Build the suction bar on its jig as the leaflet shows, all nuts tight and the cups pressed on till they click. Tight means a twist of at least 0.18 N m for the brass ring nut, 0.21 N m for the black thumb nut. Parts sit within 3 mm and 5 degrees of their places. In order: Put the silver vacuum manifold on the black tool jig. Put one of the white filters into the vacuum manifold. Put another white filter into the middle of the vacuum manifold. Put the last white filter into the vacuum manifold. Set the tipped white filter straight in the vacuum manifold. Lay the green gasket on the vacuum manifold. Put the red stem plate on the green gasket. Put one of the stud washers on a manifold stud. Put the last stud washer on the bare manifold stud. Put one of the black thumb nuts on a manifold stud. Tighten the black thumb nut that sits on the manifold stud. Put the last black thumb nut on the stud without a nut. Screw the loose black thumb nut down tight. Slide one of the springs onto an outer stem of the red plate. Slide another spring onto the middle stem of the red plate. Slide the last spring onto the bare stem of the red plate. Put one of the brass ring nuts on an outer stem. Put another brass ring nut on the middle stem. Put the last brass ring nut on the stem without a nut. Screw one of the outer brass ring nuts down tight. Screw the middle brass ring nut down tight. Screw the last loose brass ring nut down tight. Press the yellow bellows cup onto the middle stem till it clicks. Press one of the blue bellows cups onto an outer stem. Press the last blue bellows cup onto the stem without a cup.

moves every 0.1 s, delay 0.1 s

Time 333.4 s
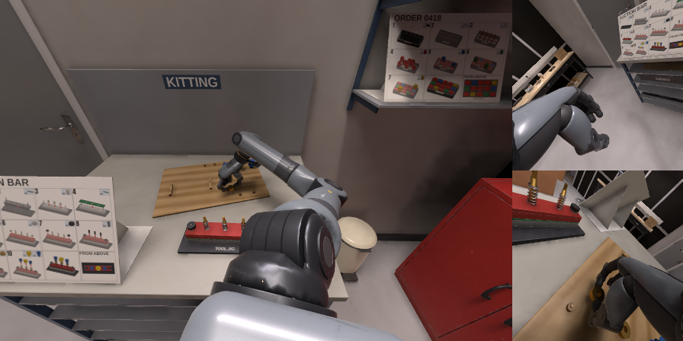C537 R470628398499600501406500465011t517527608i525564609m506544564r487542557e544585338 L383569177499600500587501451032t517478624i526429624m506429624r487460567e477522111 E423536

R509467469499491500500
R512466462499489500500
R513469458500489500500e522494485
R514474454499489500500e523495482
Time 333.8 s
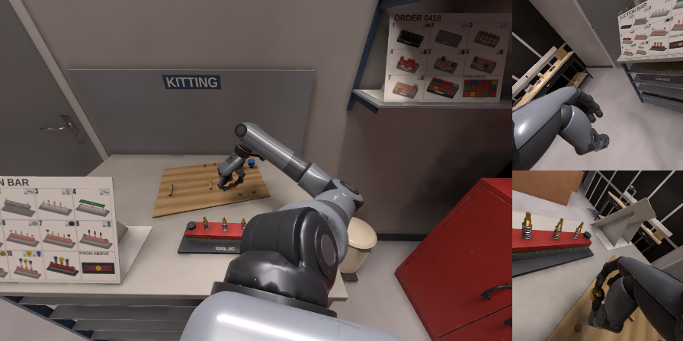C537 R474615385499600501411499454011t517527608i525564609m506545564r487542557e550583335 L383569177499600500587501451032t517478624i526429624m506429624r487460567e477522111 E423536

R515478452499488500500
R515482451499487500500
R515485449499487499500
R515491450499487499500
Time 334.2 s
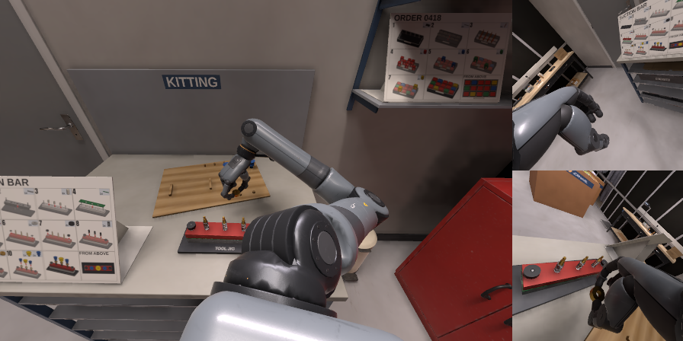C537 R480606364499600502421500439011t517527608i525564609m506545564r487542557e559582326 L383569177499600500587501451032t517478624i526429624m506429624r487460567e477522111 E423536

R514496452498487500500
R511500461498489500500
R508503473499492500500
R504503487
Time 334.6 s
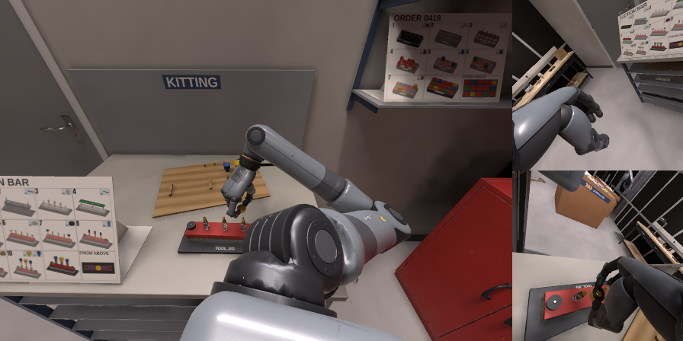C537 R486605346499600501432500426011t517527608i525564609m506545564r487542557e566584316 L383569177499600500587501451032t517478624i526429624m506429624r487460567e477522112 E423536

hold
R500501500
hold
hold
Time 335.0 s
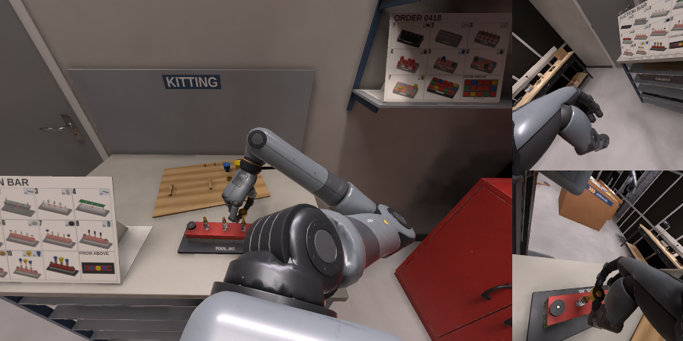C537 R486606344499600501434500425011t517527608i525564609m506545564r487542557e567584313 L383569177499600500587501451032t517478624i526429624m506429624r487460567e477522111 E423536

hold
hold
R501504499
R501509498
R501509498
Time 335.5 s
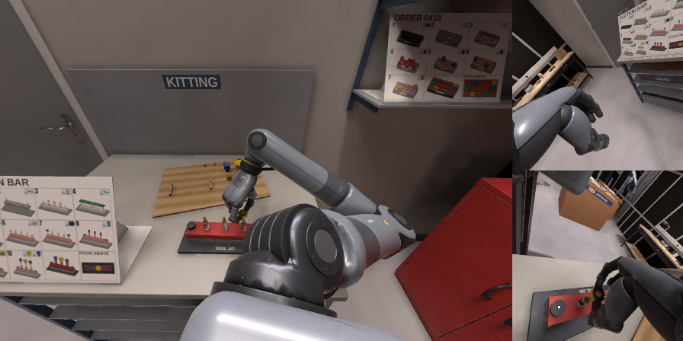C537 R487607343499600500434500425011t517527608i525564609m506545564r487542557e567585313 L383569177499600500587501451032t517478624i526429624m506429624r487460567e477522111 E423536

R501506499
R500504500
R500505501
hold
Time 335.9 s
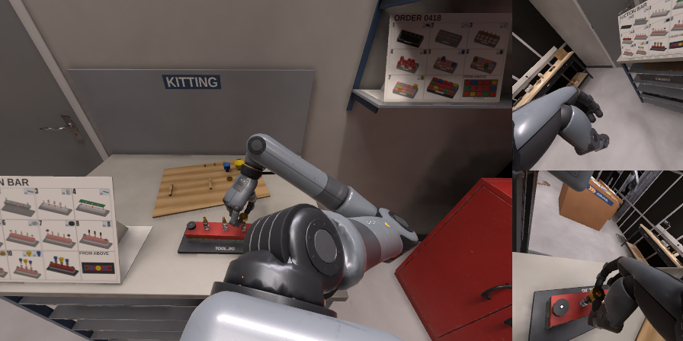C537 R487610343499600501434500425011t517527608i525564609m506545564r487542557e567585311 L383569177499600500587501451032t517478624i526429624m506429624r487460567e477522111 E423536

hold
hold
R500505499
R500510499e501498498
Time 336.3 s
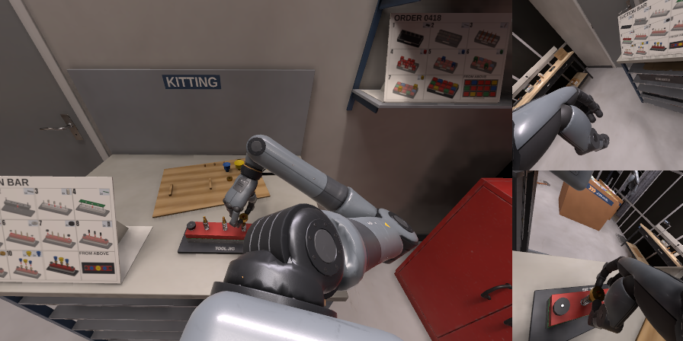C537 R487611343499600500434500425011t517527608i525564609m506545564r487542557e567586311 L383569177499600500587501451032t517478624i526429624m506429624r487460567e477522111 E423536

R500509500
R500505500t502502499i500496499r500501499
R500502500t501501500i500499500r500501500
Rt500499500i500501500r500499500
